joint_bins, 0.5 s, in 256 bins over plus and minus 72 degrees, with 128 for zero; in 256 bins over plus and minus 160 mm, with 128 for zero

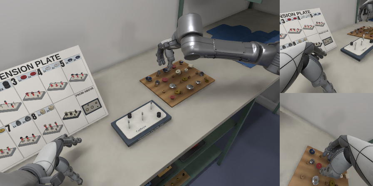R joints 40 67 -33 121 46 -89 68, 634 -367 129, 0 1 -100, 96 -29 0, 36, tips 14 25 135, 26 77 136, 7 77 135, -11 44 71. L joints 62 75 -72 117 -106 26 -134, 532 127 78, -6 -45 -89, -91 40 -15, 104, tips 9 10 133, 25 -112 135, 6 -113 135, -11 -113 131. Torso joints 681. Base. Camera 189 160 601, 56 -47 -68, -67 -74 -4

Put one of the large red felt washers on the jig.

124 125 123 119 118 132 135 89 128 128 128 128 128 128 128 128 128 128 128 128 128 128 128 128 128 128 128 255 128 128 128 128 128 128 128 128 128 128 128 128 128 128 128 128
